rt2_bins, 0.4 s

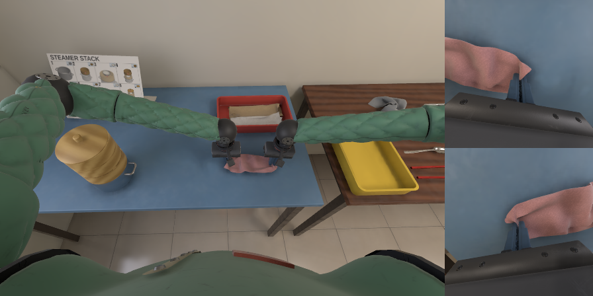R 568 -215 15, 0 7 -100, 2 100 7, 2. L 570 -22 16, 0 -7 -100, 2 100 -7, 2. Base. Head 0 55. Camera 136 -3 752, 57 0 -82, 0 -100 0

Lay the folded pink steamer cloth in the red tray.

0 129 126 141 128 128 128 255 129 128 143 128 128 128 251 128 128 128 128 128
